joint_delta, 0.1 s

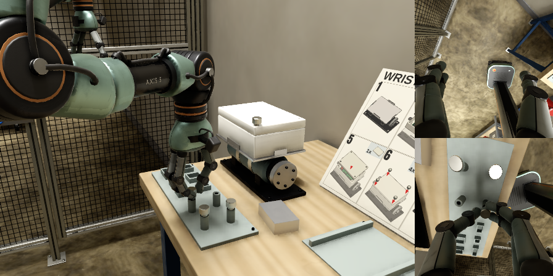R joints -19 12 108 11 -88 -158, 311 -289 51, 0 0 -100, -95 31 0, 9, tips 0 -13 145, 12 11 146, -12 15 146. L joints 28 9 87 9 -115 89, 547 297 242, 0 0 -100, 0 -100 0, 126, tips 0 75 145, 12 -74 147, -12 -74 147. Torso joints 932. Base. Camera -179 -666 384, 77 54 -34, 57 -82 -1

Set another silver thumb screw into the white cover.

R498504518504484505491t500509496i500494498m500490496 B500500500
